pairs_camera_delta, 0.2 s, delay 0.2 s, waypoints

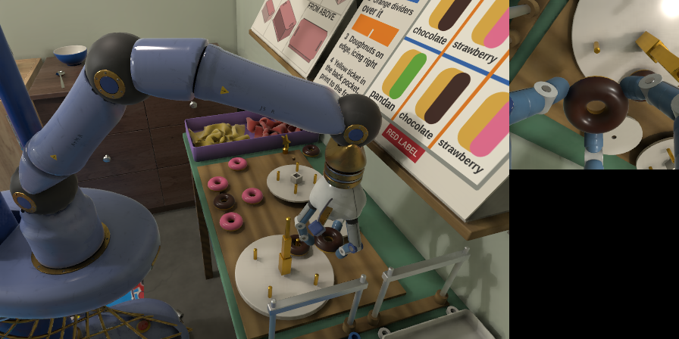R 138 128 643, 0 78 63, -48 -55 68, 49, tips 0 -32 146, 29 16 146, -28 16 146. Base. Camera 619, 0 -81 -59

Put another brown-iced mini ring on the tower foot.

position x=-14 y=+55 z=+19 rotation rx=-2.2 ry=-2.1 rz=-1.6 grip=-14 thumb thumb_x=+0 thumb_y=+11 thumb_z=-3 index index_x=-16 index_y=-9 index_z=-5 middle middle_x=+15 middle_y=-9 middle_z=-5 | base forward=+0 left=+0 turn_left=+0.0
